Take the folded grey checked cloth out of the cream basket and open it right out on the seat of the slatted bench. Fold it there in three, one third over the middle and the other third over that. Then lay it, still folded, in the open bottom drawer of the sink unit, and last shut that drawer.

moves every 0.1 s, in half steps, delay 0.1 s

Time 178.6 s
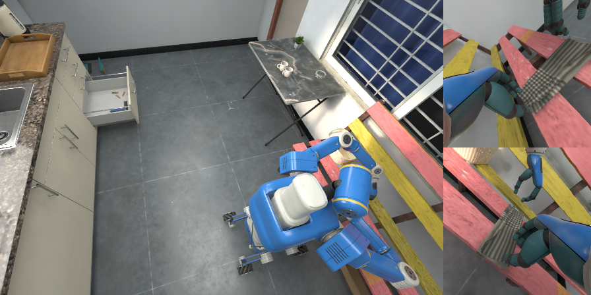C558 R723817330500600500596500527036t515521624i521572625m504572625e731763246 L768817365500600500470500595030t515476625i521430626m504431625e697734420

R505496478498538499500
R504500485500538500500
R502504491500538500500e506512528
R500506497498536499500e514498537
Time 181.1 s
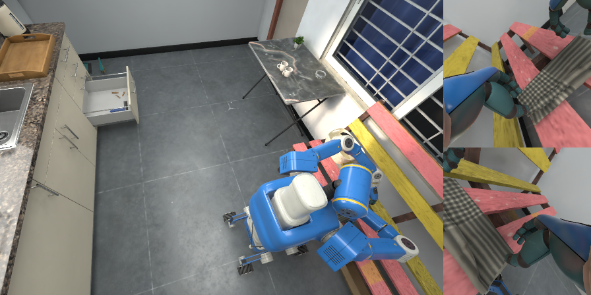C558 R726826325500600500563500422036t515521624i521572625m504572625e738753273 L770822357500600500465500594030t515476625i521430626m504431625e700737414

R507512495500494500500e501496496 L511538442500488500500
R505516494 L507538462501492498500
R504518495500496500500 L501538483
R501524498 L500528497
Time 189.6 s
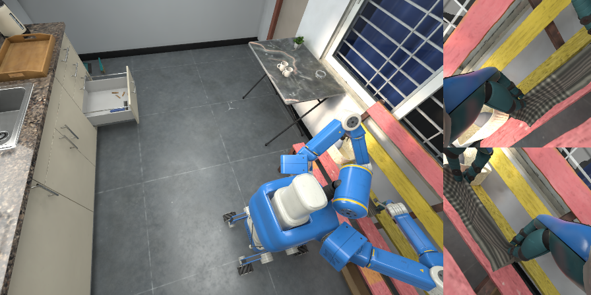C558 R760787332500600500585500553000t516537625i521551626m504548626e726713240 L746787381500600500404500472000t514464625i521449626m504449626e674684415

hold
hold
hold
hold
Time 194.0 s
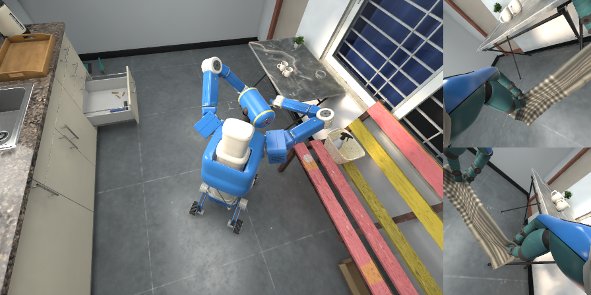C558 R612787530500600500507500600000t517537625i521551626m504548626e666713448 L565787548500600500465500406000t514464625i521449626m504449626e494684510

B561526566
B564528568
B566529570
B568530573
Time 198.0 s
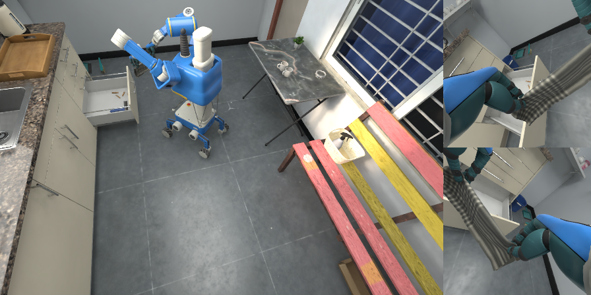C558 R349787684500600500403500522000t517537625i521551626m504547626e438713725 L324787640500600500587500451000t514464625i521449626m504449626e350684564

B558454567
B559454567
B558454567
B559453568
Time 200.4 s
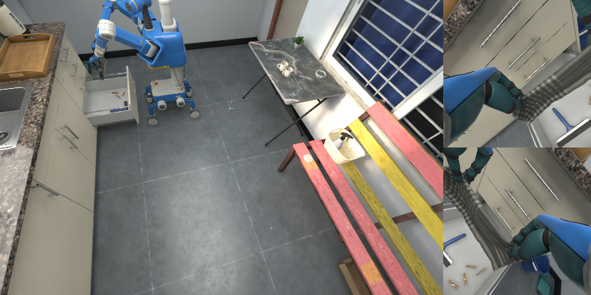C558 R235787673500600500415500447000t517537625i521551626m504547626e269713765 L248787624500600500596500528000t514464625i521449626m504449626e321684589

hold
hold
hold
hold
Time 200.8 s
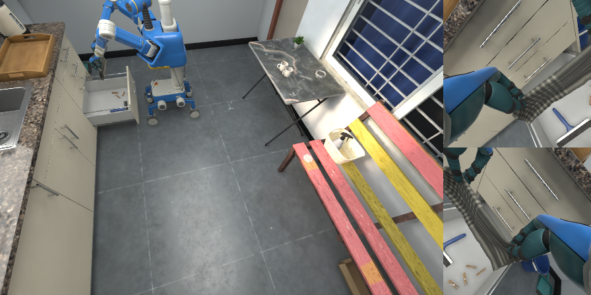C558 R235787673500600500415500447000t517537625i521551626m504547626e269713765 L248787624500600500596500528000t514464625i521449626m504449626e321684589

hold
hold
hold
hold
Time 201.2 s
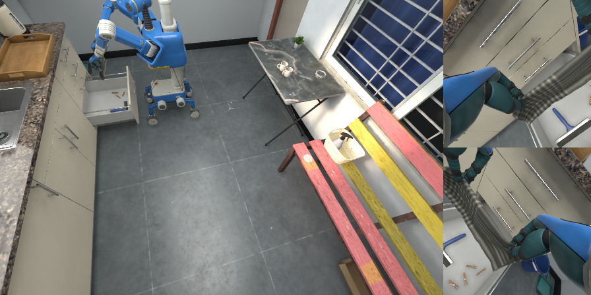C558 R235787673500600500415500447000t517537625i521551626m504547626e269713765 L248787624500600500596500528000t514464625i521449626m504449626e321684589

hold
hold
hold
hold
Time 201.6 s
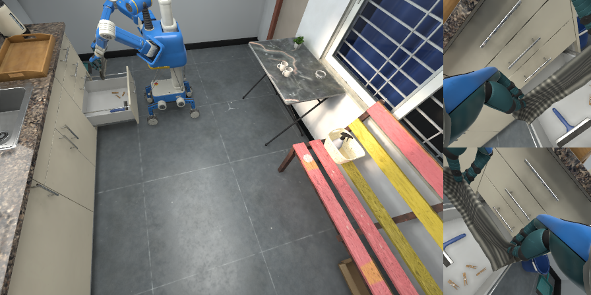C558 R235787673500600500415500447000t517537625i521551626m504547626e269713765 L248787624500600500596500528000t514464625i521449626m504449626e321684589

hold
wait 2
R503500500 L503500500
R503506500e498510499 L503506500e497510500
R501516498e498520499 L501516498e499520502
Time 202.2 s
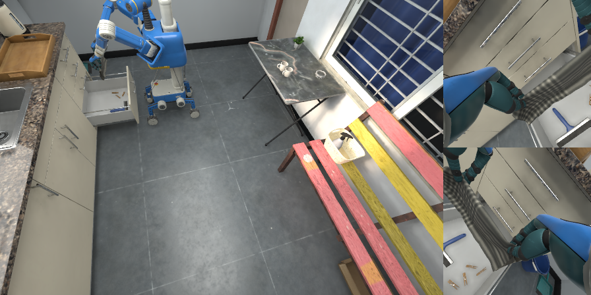C558 R235787673500600500415500447000t517537625i521551626m504547626e269713765 L248787624500600500596500528000t514464625i521449626m504449626e321684589

R500524500e498528499 L500524500e500530500
R500532500e500536500 L500532500e500538500
R503540500e500544500 L503540500e497544500
R503548500e497548497 L503548500e494548501
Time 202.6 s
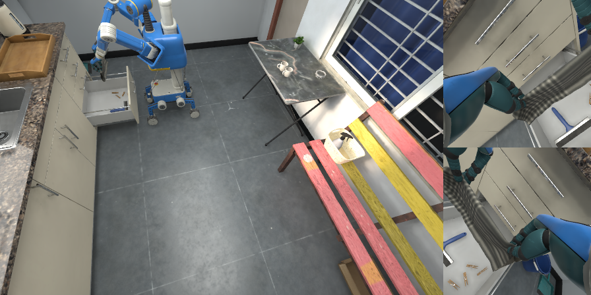C558 R235792673500600500415500447000t517537625i521551626m504547626e269718765 L248792624500600500596500528000t514464625i521449626m504449626e320689589

R503548500e497548497 L503550500e493550499
R500546500e498546499 L501546498e496548499
R501544498e498546499 L501544498e497546500
R503542500e498546499 L500542500e497546500
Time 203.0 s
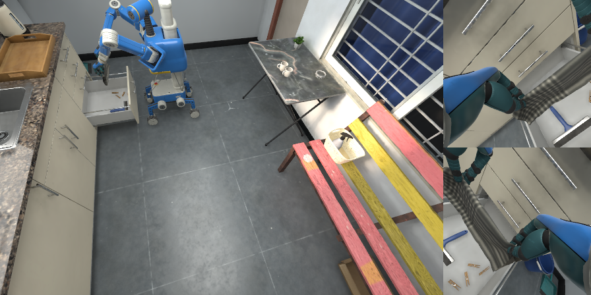C558 R235803673500600500415500447000t517537625i521551626m504547626e268728765 L248803624500600500596500528000t514464625i521449626m504449626e320699589

R503536500e500544500 L502538501e500544500
R502538501e500544500 L503538500e500544500
R500540500e498544499 L503540500e500544500
R500544500e498546499 L501544498e497546500
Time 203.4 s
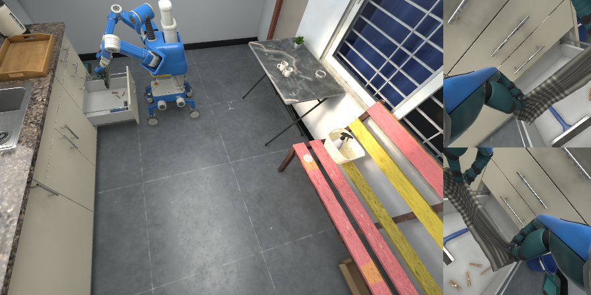C558 R235812673500600500415500447000t517537625i521551626m504547626e268737765 L248812624500600500596500528000t514464625i521449626m504449626e320708589

R501542498e498544499 L500542500e497546500
R503538500e500542500 L500538500e500542500
R503540500e500544500 L503538500e500544500
R502540501e500544500 L503540500e500544500
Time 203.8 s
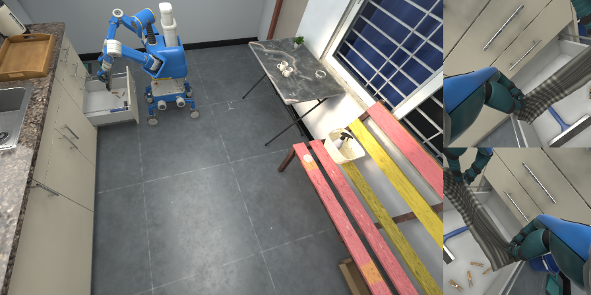C558 R235820672500600500415500447000t517537625i521551626m504547626e268746765 L248820624500600500596500528000t514464625i521449626m504449626e319717589

R500542500e498544499 L503542500e497544500
R500538500e498542499 L500540500e497544500
R501536498e498542499 L501538498e500542500
R503538500e500542500 L501538498e500544500
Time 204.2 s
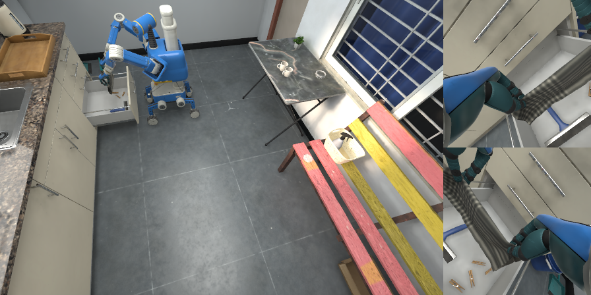C558 R235830673500600500415500447000t517537625i521551626m504547626e268755765 L249831624500600500596500528000t514464625i521449626m504449626e319726589

R503540500e500544500 L503540500e500544500
R502542501e500546500 L502542501e499546502
R500542500e498548499 L500542500e497546500
R500540500e498544499 L500540500e497544500
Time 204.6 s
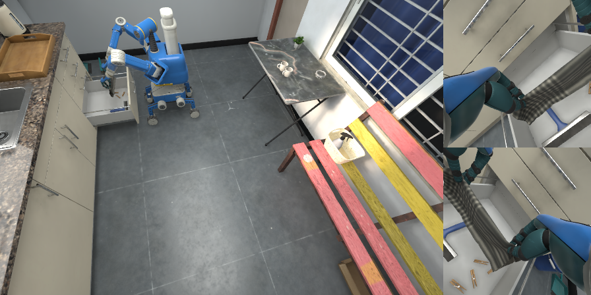C558 R235839673500600500415500447000t517537625i521551626m504547626e268764765 L249839624500600500596500528000t514464625i521449626m504449626e320735589

R501536498e498540499 L501536498e500542500
R503538500e500540500 L503536500e500542500
R502540501e500542500 L503538500e500542500
R500538500e500542500 L500540500e499544502
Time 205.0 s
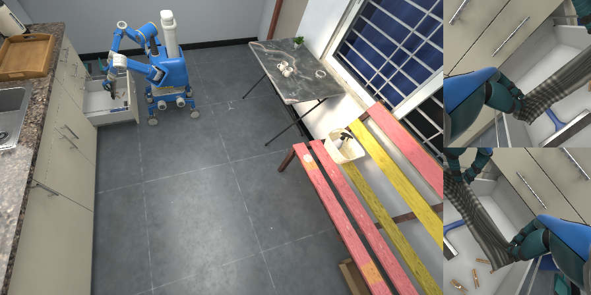C558 R235847672500600500415500447000t517537625i521551626m504547626e268773765 L248847624500600500596500528000t514464625i521449626m504449626e320744589

R500538500e500544500 L500540500e499544502
R501534498e500542500 L500534500e502540501
R503526500e502536501 L503526500e506534499
R502516501e503524500 L503516500e504524501
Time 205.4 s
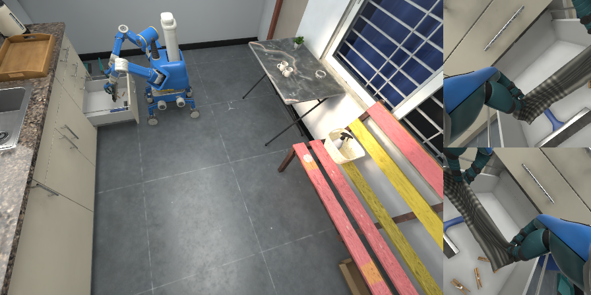C558 R235856673500600500415500447000t517537625i521551626m504547626e268782765 L248857624500600500596500528000t514464625i521449626m504449626e320753589

R500508500e500512500 L500508500e500514500
L500502500
hold
hold
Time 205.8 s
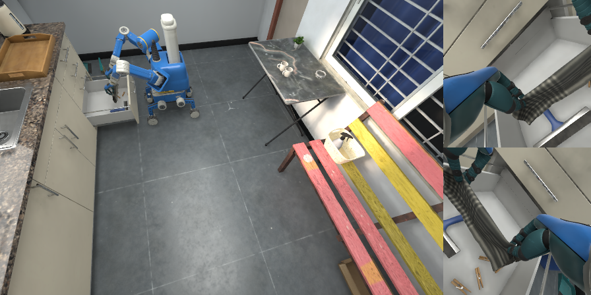C558 R235859673500600500415500447000t517537625i521551626m504547626e269785765 L248859624500600500596500528000t514464625i521449626m504449626e321756589

hold
hold
hold
hold
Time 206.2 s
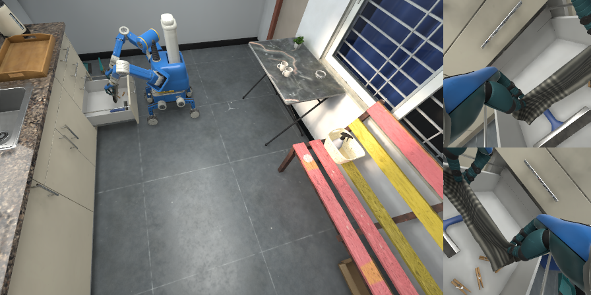C558 R235859673500600500415500447000t517537625i521551626m504547626e269785765 L248859624500600500596500528000t514464625i521449626m504449626e321756589

hold
R481518495 L481518495e480532486
R459538490 L459538490e463562470
R447552486 L447552483e457572470
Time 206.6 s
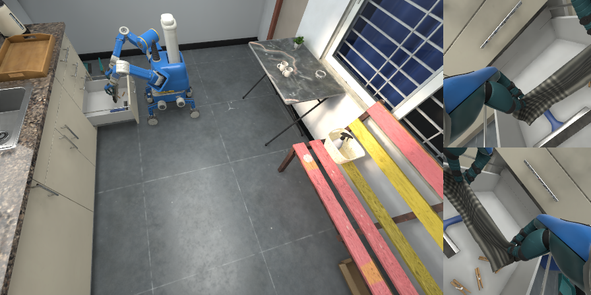C558 R235859672500600500415499447000t517537625i521551626m504547626e268786764 L248859624500600500596500528000t514464625i521449626m504449626e319758588

R447548486 L449548484
R449546487 L450548485
R449548487 L449550487
R452548486 L452548486
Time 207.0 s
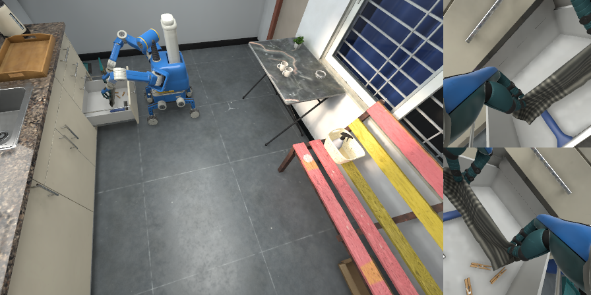C558 R222871669500600500415500447000t517537625i521551626m504547626e263792758 L236871620501600500596500528000t514464625i521449626m504449626e311771585

R456546487 L456546487
R462546490 L462544490
R466546491e487528471 L468544492e477556497
R471544492 L472542493e482554493
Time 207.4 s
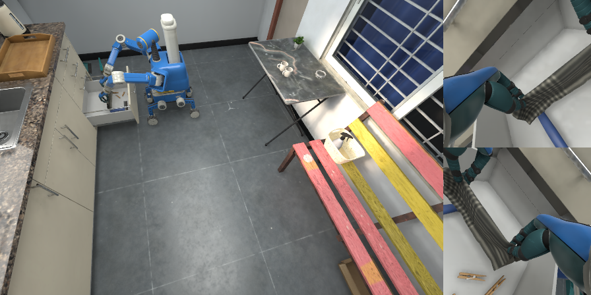C558 R213882666500600500415500447000t517537625i521551626m504547626e260800752 L227882618501600500596499528000t514464625i521449626m504449626e304781587

R475538493 L476540491
R487524497 L485524496
R496506499
hold
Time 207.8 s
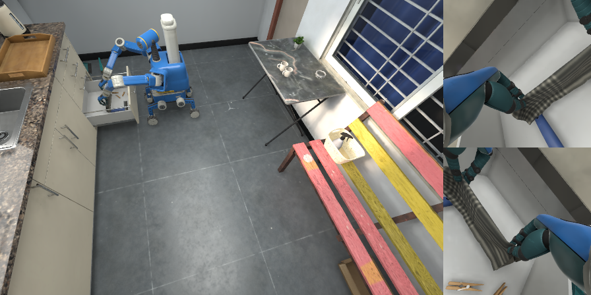C558 R208890665500600500416500447000t517537625i521551626m504547626e258805748 L222890616501600500596499528000t514464625i521449626m504449626e301789587

hold
hold
hold
hold
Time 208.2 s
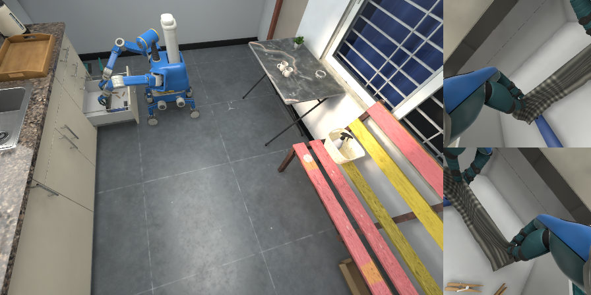C558 R208890665500600500415500447000t517537625i521551626m504547626e258805748 L222890616500600500596500528000t514464625i521449626m504449626e301790587

L500496497
hold
hold
hold
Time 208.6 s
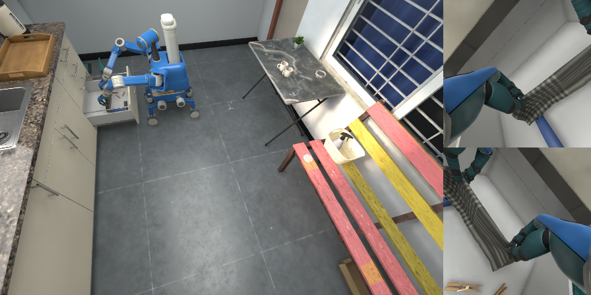C558 R208890665500600500415500447000t517537625i521551626m504547626e258805748 L222890616500600500596500528000t514464625i521449626m504449626e301789586

hold
R488508498 L490510497
R477520494 L478520495
R471528492501500498500 L471528494
R471526492 L469526493
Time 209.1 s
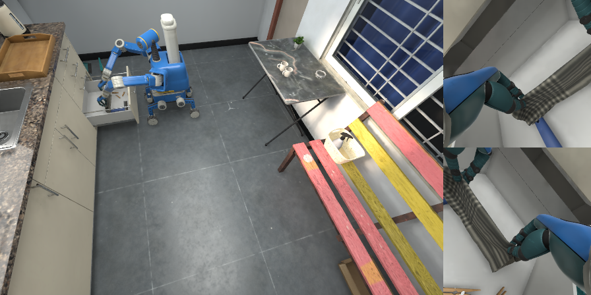C558 R205892664500600500415500447000t517537625i521551626m504547626e257807746 L220892615500600500596500528000t514464625i521449626m504449626e299792587

R471524492 L469526493
R471524492 L471526492
R468526492 L469524490e484536520
R468526492 L468524492e484536523
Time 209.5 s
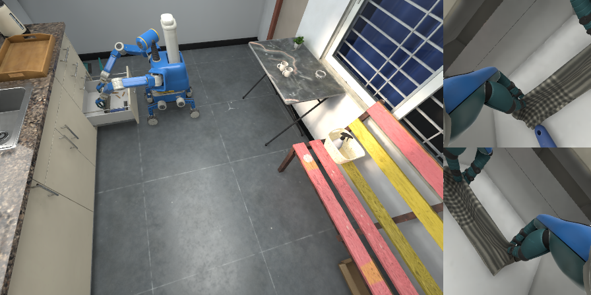C558 R198899662501600500415501447000t517537625i521551626m504547626e256812740 L212899613500600500596500528000t514464625i521449626m504449626e296799590

R468524492 L469526490e484540523
R469524490 L469524490
R471522492500500500500 L471522492500500500500
R472520493501500498500 L472520493501500498500
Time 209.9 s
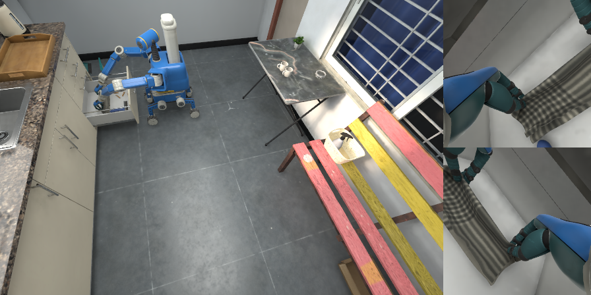C558 R192905660501600500415501447000t517537625i521551626m504547626e256817734 L206905611501600500596499528000t514464625i521449626m504449626e293806594

R474520494501500498500 L475520493
R475520493501500498500 L474520494501500498500
R475520493501500498500 L472520493500500497500
R475520493 L475520493500500497500
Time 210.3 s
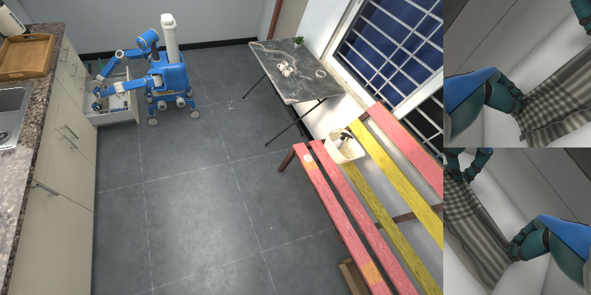C558 R187909659502600501416503447000t517537625i521551626m504547626e257824727 L201909610502600501596498528000t514464625i521449626m504449626e292816598

R485510496 L485510496
R496500499 L496500499
hold
hold
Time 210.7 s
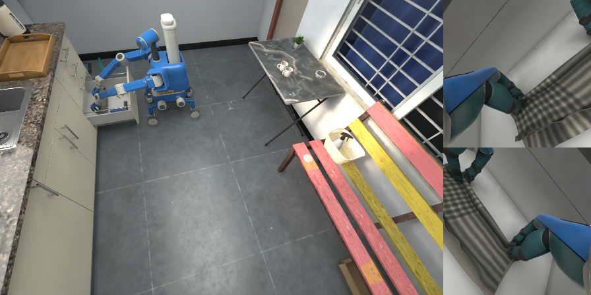C558 R183912658503600502416503447000t517537625i521551626m504547626e258829722 L197912609504600501596496528000t514464625i521449626m504449626e292823601

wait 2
Rt499511497
Rt498506498i500499499m500502499 Lt502493498i499502499m500499499
Rt498496500i500510501m500513501 Lt501502499i500491501m500490500
Rt498490500i500516501m500517500 Lt501509500i500484500m500486500
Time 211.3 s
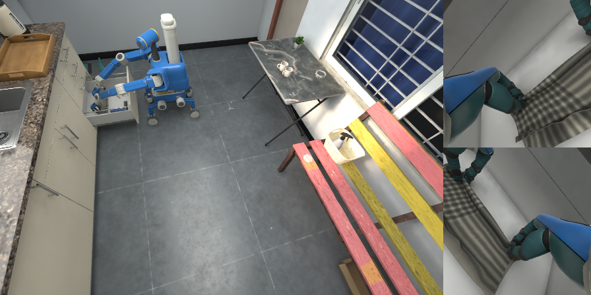C558 R183912658503600502416503447000t517537625i521552626m504548626e258829722 L197912609503600501596496528000t514464625i521449626m504449625e292823601

Rt498488500i500516500m500515500 Lt501510500i500482500m500486500
Ri500508499m500510499 Li500487499
Rm500505500 Lt500503500i500495499m500497500
Rt500499500
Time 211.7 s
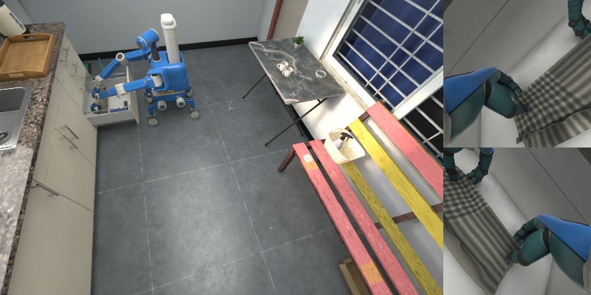C558 R183912658503600502416503447025t515527624i521568626m504566625e258829722 L197912609503600501596496528026t515474625i521432626m504433625e292823601

hold
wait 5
R493496499499500502500 L493496497499500504500
R484496497498500506500 L485496496499500507500
R481496495497500507500 L483494496498500509500
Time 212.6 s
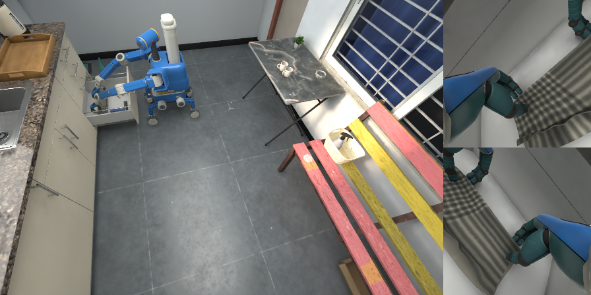C558 R182912657502600501416502447026t515526624i521568626m504567625e258830722 L196912609502600500596498528026t515474625i521433625m504433625e291823602

R484490495497500507500 L484488497498500509500
R488474496498500506500 L488474496
R493458499 L494460498499500504500
R504450501499500502500e489462520 L503448500
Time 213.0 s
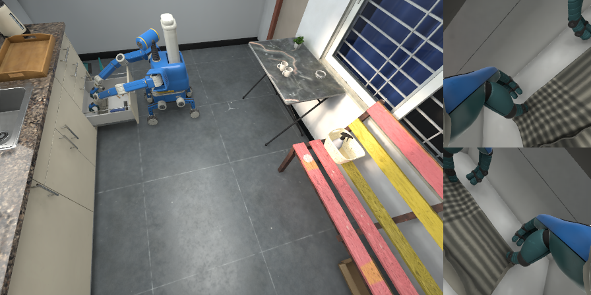C558 R179909656498600499416498446026t515526624i521568626m504567625e259830720 L193909608497600500596503528026t515474625i521433625m504433625e291824603

R516448503e489450530 L516448503500500500500e504442480
R536450509 L538450507
R554454516501500498500 L555454514500500497500
R563458518 L564458516
